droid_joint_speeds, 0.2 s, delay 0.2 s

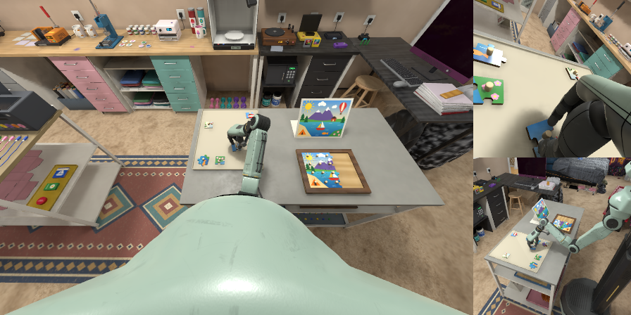R joints 11 23 94 31 -96 -52, 650 -7 34, 0 0 -100, 64 77 0, 14, tips 19 33 149, 21 79 150, 8 52 90, -14 48 79. Torso joints 586. Base. Head 0 57. Camera 99 -18 754, 54 1 -84, 0 -100 -1

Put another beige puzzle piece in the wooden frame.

[0.00, 0.00, -0.01, 0.00, 0.01, -0.01, 1.00, 0.000, 0.019, 0.000, 0.005, -0.024, 0.001, 0.000, 0.000, 0.000, 0.000, 0.000, 0.000, 0.000, 0.000, 0.000, 0.00, 0.00, 0.00]
